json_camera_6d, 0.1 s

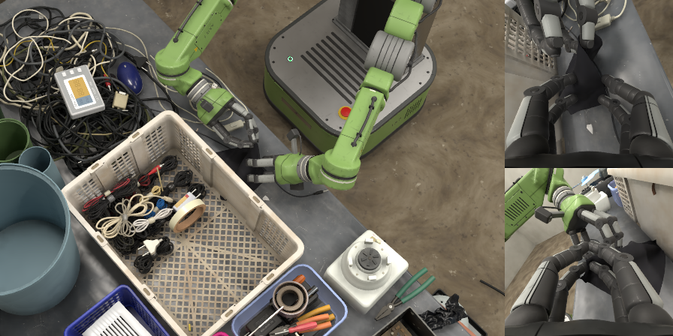R -5 -66 1903, 72 69 0, -68 72 15, 0, tips 18 -5 147, 18 5 148, -18 7 149, -18 -7 149. L 17 0 1929, -68 -1 73, 73 -13 67, 35, tips 18 26 147, 18 -26 146, -18 -26 147, -18 23 146. Camera 1795, 1 -41 -91
{"right": {"position": [-0.005, -0.066, 1.903], "rotation": [-0.104, 0.111, -0.988, -0.682, 0.716, 0.152], "gripper": 0.000, "thumb": [0.018, -0.005, 0.147], "index": [0.018, 0.005, 0.148], "middle": [-0.018, 0.007, 0.149], "ring": [-0.018, -0.007, 0.149]}, "left": {"position": [0.017, 0.000, 1.929], "rotation": [-0.086, -0.992, -0.095, 0.729, -0.127, 0.672], "gripper": 0.035, "thumb": [0.018, 0.026, 0.147], "index": [0.018, -0.026, 0.146], "middle": [-0.018, -0.026, 0.147], "ring": [-0.018, 0.023, 0.146]}}

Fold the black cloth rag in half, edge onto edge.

{"right": {"position": [-0.005, -0.066, 1.904], "rotation": [-0.104, 0.111, -0.988, -0.682, 0.715, 0.152], "gripper": 0.000, "thumb": [0.018, 0.011, 0.139], "index": [0.018, -0.021, 0.134], "middle": [-0.018, -0.020, 0.135], "ring": [-0.018, 0.021, 0.134]}, "left": {"position": [0.020, 0.004, 1.930], "rotation": [-0.091, -0.996, -0.010, 0.735, -0.074, 0.674], "gripper": 0.036, "thumb": [0.018, 0.026, 0.147], "index": [0.018, -0.026, 0.146], "middle": [-0.018, -0.026, 0.146], "ring": [-0.018, 0.028, 0.147]}}
